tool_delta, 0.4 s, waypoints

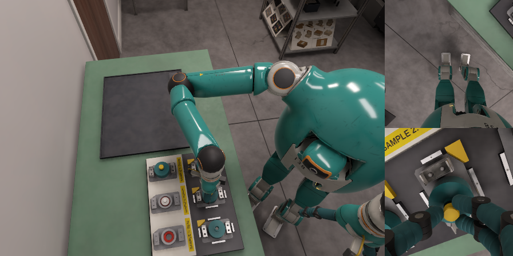R 64 836 268, 5 100 -5, 26 4 96, 9, tips 0 -14 145, 12 11 146, -12 14 146. L 324 609 97, 0 100 0, -76 0 65, 126, tips 0 75 145, 12 -74 147, -12 -74 147. Base. Camera 916, 0 85 53, 100 -1 0

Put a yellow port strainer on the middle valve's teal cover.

R501500504500499501497t500502499i500501500m500498500 L500500500 B500500500
